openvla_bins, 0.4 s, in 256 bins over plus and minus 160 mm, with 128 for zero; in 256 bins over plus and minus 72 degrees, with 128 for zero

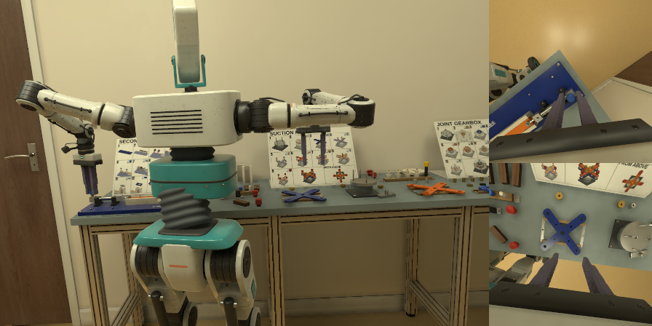R 281 -6 1420, 6 98 18, 100 -5 -2, 60. L -655 122 1504, 5 98 18, -88 -4 48, 29. Base. Camera 434, -5 -98 -18

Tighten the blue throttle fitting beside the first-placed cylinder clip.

128 128 128 128 128 128 120 128 128 129 125 81 119 58 128 128 128
